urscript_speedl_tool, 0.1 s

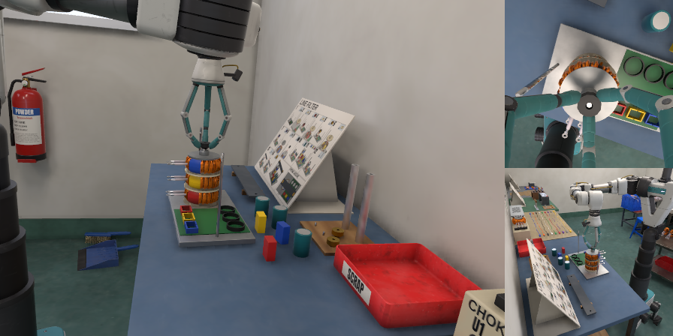R -100 206 928, 0 100 1, 9 1 -100, 21, tips 0 -17 199, 16 7 198, -14 8 199. Base. Camera 373, 2 27 96, 100 -9 0

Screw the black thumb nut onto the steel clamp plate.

speedl(in_tool([0.008, -0.010, 0.001, 0.03, 0.10, 2.04]), a=5)
rq_move(247)
set_thumb([0.000, 0.000, 0.000])
set_index([0.000, 0.000, 0.000])
set_middle([0.000, 0.000, 0.000])
set_base([0.000, 0.000, 0.00])
